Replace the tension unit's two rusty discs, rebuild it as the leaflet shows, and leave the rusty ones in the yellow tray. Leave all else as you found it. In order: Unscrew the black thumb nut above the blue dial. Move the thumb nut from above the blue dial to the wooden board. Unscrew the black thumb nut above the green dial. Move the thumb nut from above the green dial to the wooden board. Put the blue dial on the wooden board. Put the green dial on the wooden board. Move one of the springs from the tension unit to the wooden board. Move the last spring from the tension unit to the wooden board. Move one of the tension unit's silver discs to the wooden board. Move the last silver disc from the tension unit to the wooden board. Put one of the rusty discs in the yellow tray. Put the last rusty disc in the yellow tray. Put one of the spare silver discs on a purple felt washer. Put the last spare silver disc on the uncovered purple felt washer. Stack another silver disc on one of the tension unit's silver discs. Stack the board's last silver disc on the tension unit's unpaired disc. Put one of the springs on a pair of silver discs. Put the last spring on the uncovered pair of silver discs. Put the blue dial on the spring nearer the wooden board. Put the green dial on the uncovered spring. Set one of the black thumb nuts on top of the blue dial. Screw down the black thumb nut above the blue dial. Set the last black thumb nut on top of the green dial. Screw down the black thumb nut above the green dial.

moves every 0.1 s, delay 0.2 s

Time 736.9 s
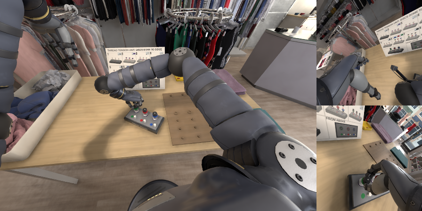C548 R468618349500600500587500550019t514529625i524563626m507563626r490540564l479540558e521546334 L425545343500600500547500412096t515512623i521394624m504394625r487393622l472396602e406553274

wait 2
R500500500500504500500
R500500500500510500500
R500500500500516500500e492500497
R500500501500520500500e489494495
R500499501500520500500e490498496
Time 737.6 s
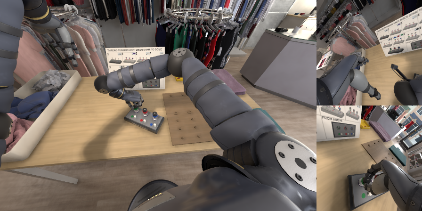C548 R468618349500600500590500543019t514529625i524563626m507563626r490540564l479540558e521547334 L425545343500600500547500412096t515512623i521394624m504394625r487393622l472396602e406553274

R501499500500516500500e494503499
R501500500500509500500
R500500501500503500500
hold
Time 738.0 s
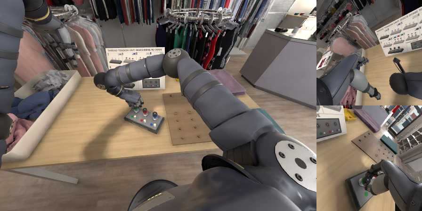C548 R468618349500600500599500517019t513529625i524563626m507563626r490540564l479540558e517547333 L425546343500600500547500412096t515512623i521394624m504394625r487393622l472396602e406553274

hold
hold
hold
R501500500
hold
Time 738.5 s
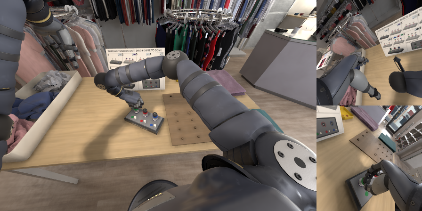C548 R468619349500600500599500514020t513529625i524563626m507563626r490540564l479540558e517548333 L425546343500600500547500412096t515512623i521394624m504394625r487393622l472396602e405554274

hold
R500500500500505500500e497497498
R500500500500509500500e495497497
R500501500500511500500e492491495
R500500500500512500500e485476489
R500500501500508500500e487479490
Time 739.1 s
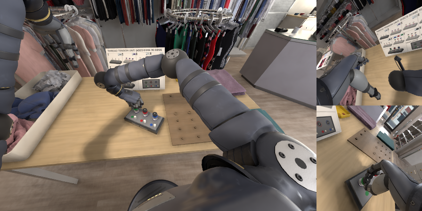C548 R468618349500600500600500507020t513528625i524563626m507563626r490540564l479540558e516546332 L425545343500600500547500412096t515512623i521394624m504394625r487393622l472396602e406553274

Re495492496
R501500501
R501500501
hold
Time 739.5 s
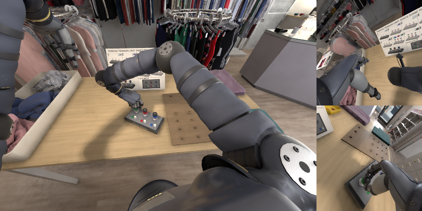C548 R468619349500600500600500496020t513529625i524563626m507563626r490540564l479540558e511540329 L425546344500600500547500412096t515512623i521394624m504394625r487393622l472396602e406554274

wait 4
R501499500
hold
R501498500
hold
hold
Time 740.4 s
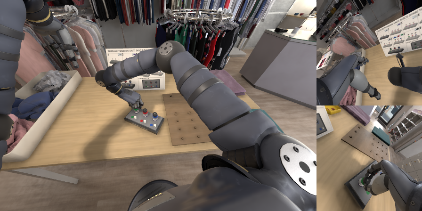C548 R468619349500600500600500496020t513528625i524563626m507563626r490540564l479540558e512540329 L425546343500600500547500412096t515512623i521394624m504394625r487393622l472396602e406554274

hold
R500499501
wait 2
R501499500
hold
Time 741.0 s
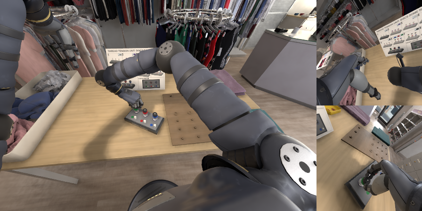C548 R468618349500600500600500496020t513528625i524563626m507563626r490540564l479540558e511540329 L425546343500600500547500412096t515512623i521394624m504394625r487393622l472396602e406554274

Rt501502500
Rt500501500i500501500
Rt500499500i500502500m500502500
Rt500498500i500503500m500503500
Rt500496500i500504500m500505500
Ri500504500m500504500
Rt501498499i500503500
Rt501501499r500500501l500500501
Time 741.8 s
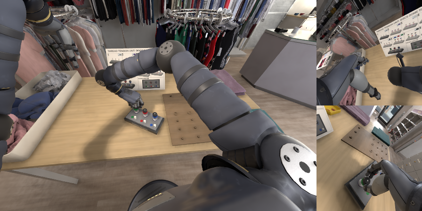C548 R468618349500600500600500496026t513525625i524566626m507566626r490540564l479540558e512540329 L425546343500600500547500412096t515512623i521394624m504394625r487393622l472396602e405554274

Rt502502500
Rt501502500r500500501
Rt501497500i500504500m500504500
Rr500500501
hold
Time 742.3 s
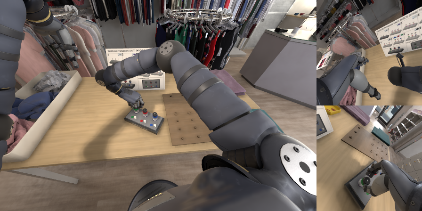C548 R468618349500600500600500496029t515525625i524569626m507569626r490540565l478540559e512540329 L425546343500600500547500412096t515512623i521394624m504394625r487393622l472396602e405554274

Rt500499500l501499501
R500499500
R500497500
R500493500
R501490500
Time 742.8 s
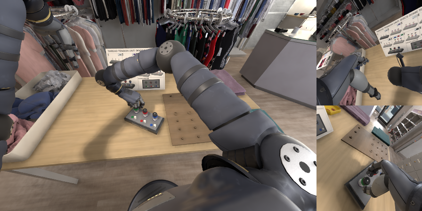C548 R468618349500600500600500496036t515521625i524573626m507572626r490540566l479539560e512540329 L425546343500600500547500412096t515512623i521394624m504394625r487393622l472396602e405554274

R501490500500499500500
R501493500500496500500
R501495500500494500500t500499500i500501500m500501500
R501496499500491500500
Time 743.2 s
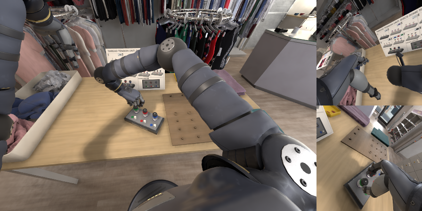C548 R468614349500600500600500497037t515521625i524573626m507573626r490540566l479539560e512538329 L425546343500600500547500412096t515512623i521394624m504394625r487393622l472396602e405554274

R502496499500489500500t500498500i500501500m500502500
R503496499500487500500t500499500
R504496499500485500500t500498500i500502500
R504495499500484500500m500501500e508488499
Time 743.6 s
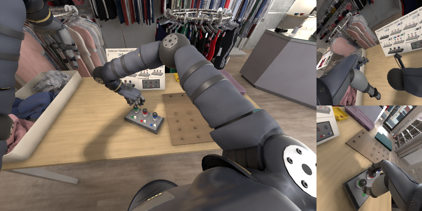C548 R469612349500600500600500510039t515520625i524574626m507574626r490540566l479539560e514535329 L425546343500600500547500412096t515512623i521394624m504394625r487393622l472396602e405554274

R504495499500484500500t500498500i500502500m500502500e508487498
R504494499500483500500
R504494499500483500500t500498500i500502500m500502500
R504494499500483500500
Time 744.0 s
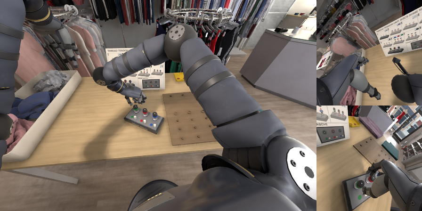C548 R471610349500600500594500533042t515518625i524576626m507575626r490540566l479539560e518529329 L425546343500600500547500412096t515512623i521394624m504394625r487393622l472396602e406553274

R504494499500484500500t501498500i500502500m500502500e514495503
R504495499500485500500
R504496499500486500500t500498500
R503496499500488500500t500499500
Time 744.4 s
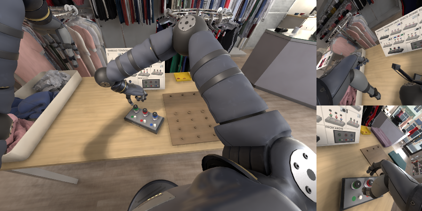C548 R472607349500600500583500556046t515516625i524578626m507578626r490540566l479539560e523526330 L425545343500600500547500412096t515512623i521394624m504394625r487393622l472396602e406553274

R502496499500490500500t500499500i500501500
R502497499500492500500
R501498500500494500500
R501499500500496500500
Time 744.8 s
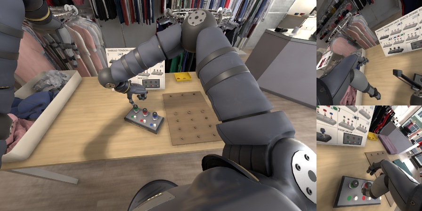C548 R474605348500600500570500571048t515515625i524578626m507579626r490540566l479539560e528523330 L425545343500600500547500412096t515512623i521394624m504394625r487393622l472396602e406553274

hold
hold
hold
hold
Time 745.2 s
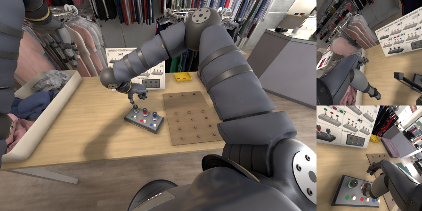C548 R474605348500600500565500576049t515515625i524579626m507579626r490540566l479539560e530523330 L425545343500600500547500412096t515512623i521394624m504394625r487393622l472396602e406553274

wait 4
R500500500500499500500
R500500501500497500500
R500500501500496500500
R499501500500494500500
R499501499500491500500
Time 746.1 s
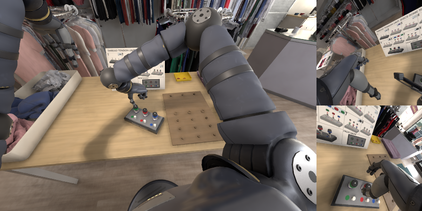C548 R474605348500600500563500577049t515515625i524579626m507579626r490540566l479539560e530523330 L425545343500600500547500412096t515512623i521394624m504394625r487393622l472396602e406553274

R498501499500489500500t500501500i500499500
R498502500500487500500
R498502500500486500500t500502500m500499500e507496500
R499502500500484500500t500501500
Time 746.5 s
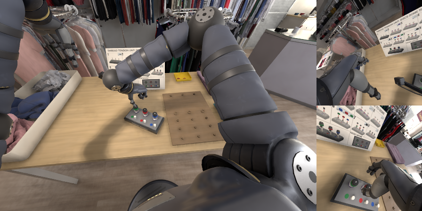C548 R473606348500600500551500586048t515515625i524579626m507579626r490540566l479539560e532522331 L425545343500600500547500412096t515512623i521394624m504394625r487393622l472396602e406553274

R499502500500483500500t500501500i500499500
R499502500500483500500
R499502501500483500500t500501500m500499500
R498502501500483500500i500499500
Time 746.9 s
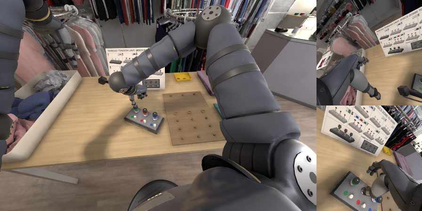C548 R473607348500600500529500596046t515516625i524578626m507578626r490540566l479539560e536522331 L425546343500600500547500412096t515512623i521394624m504394625r487393622l472396602e406553274

R498502500500483501500e512498501
R499502500500483501500e513498500
R499503500500483500500t500501500i500499500m500499500e514502502
R498503500500483500500e516510505
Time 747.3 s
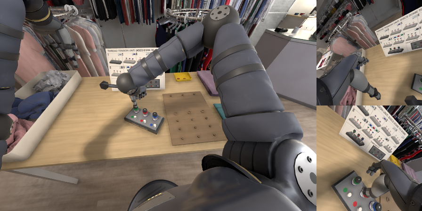C548 R472608349500600500503500600045t515517625i524577626m507577626r490540566l479539560e542522332 L425546343500600500547500412096t515512623i521394624m504394625r487393622l472396602e406553274

R497503501500483500500i500499500e518514506
R498503501500483500500t500501500i500499500m500499500e517512505
R498502500500483501500e515507502
R497502500500483501500i500499500
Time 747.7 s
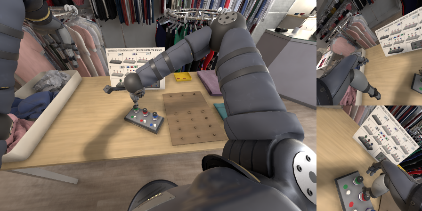C548 R471609349501600500476500597043t515518625i524576626m507576626r490540566l479539560e548525333 L425546343500600500547500412096t515512623i521394624m504394625r487393622l472396602e406553274

R498502501500483500500t500501500i500499500m500499500
R498502501500483500500
R499503500500484501500i500499500
R499503500500484501500t499501500m500499500
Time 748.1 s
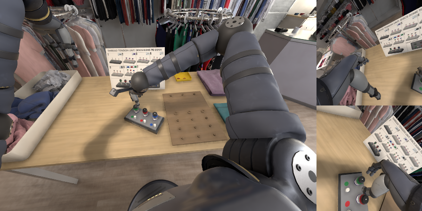C548 R470610349500600500452500587041t515518625i524575626m507575626r490540566l479539560e555527334 L425545343500600500547500412096t515512623i521394624m504394625r487393622l472396602e406553274

R498502499500483500500i500499500e512508501
R498502500500483500500t500502500m500499500e513512502
R498502501500483500500i500499500e513513502
R498502501500485500500m500499500
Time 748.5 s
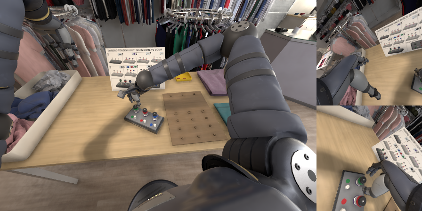C548 R469611349500600500431500572039t515519625i524574626m507574626r490540566l479539560e560530335 L425545343500600500547500412096t515512623i521394624m504394625r487393622l472396602e406553274

R499503501500487500500t500502500i500499500
R499502499500488501500t500501500
R499502499500490501500
R499502500500493500500
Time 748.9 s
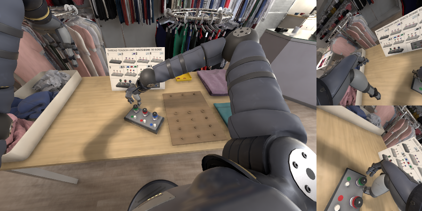C548 R468612349500600500416500555037t515521625i524573626m507573626r490540566l479539560e563533335 L425545343500600500547500412096t515512623i521394624m504394625r487393622l472396602e406553274

R500502500500496500500i500499500m500499500
R500505500500498500500
R500507500
R500509499
